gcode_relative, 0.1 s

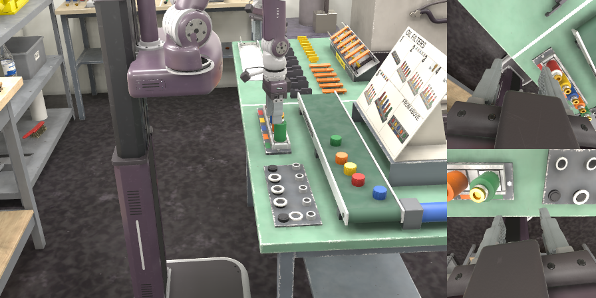R 303 -71 1009, 0 0 -100, 17 -99 0, 53. L 321 410 1111, 1 1 -100, 64 -77 0, 57. Base. Camera 112 -1519 1683, 2 88 -47, 100 -4 -4

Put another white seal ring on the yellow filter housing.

T1 G91 G1 X-2.1 Y-22.9 Z-12.0 A-0.1 B0.4 C-1.3 S53.1
